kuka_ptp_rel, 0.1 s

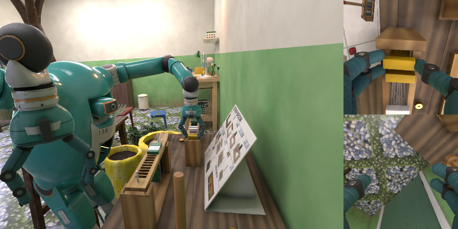R joints 81 124 -64 121 113 -84 -28, 310 -462 293, 0 0 -100, 68 74 0, 84, tips 0 -51 145, 12 50 147, -12 50 147. L joints 104 56 -91 100 -84 73 -112, 485 142 149, 0 -1 -100, -100 -5 0, 39, tips 0 26 145, 12 -30 146, -12 -29 147. Torso joints 454. Base. Camera 589 -726 504, -21 94 -28, 98 20 -6

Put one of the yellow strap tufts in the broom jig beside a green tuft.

R: GRIP(84.1)
L: PTP_REL {A1 0.46, A2 0.24, A3 0.33, A4 0.09, A5 0.50, A6 0.56, A7 -0.10}
L: GRIP(23.6)
L: SET_index({index_x 0.0, index_y -1.7, index_z 0.3})
L: SET_middle({middle_x 0.0, middle_y 1.1, middle_z 0.0})
